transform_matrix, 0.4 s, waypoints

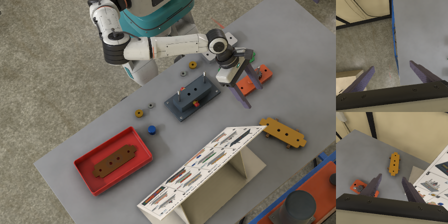R 620 -69 1063, 54 17 -83, 30 -95 0, 74. L 493 453 1059, 0 0 -100, 0 -100 0, 128. Base. Camera 1082 -727 2562, -36 24 -90, 65 76 -6
right matrix: 0.787 0.301 0.538 0.620 0.250 -0.954 0.168 -0.069 0.564 0.003 -0.826 1.063; gripper: 0.074
left matrix: 1.000 0.001 0.001 0.493 0.001 -1.000 0.002 0.453 0.001 -0.002 -1.000 1.059; gripper: 0.128
base: 0.000 0.000 0.000

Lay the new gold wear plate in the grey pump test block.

right matrix: 0.784 0.296 0.546 0.752 0.243 -0.955 0.169 -0.038 0.572 0.001 -0.820 0.971
left matrix: 1.000 0.001 0.001 0.493 0.001 -1.000 0.000 0.453 0.001 0.000 -1.000 1.059
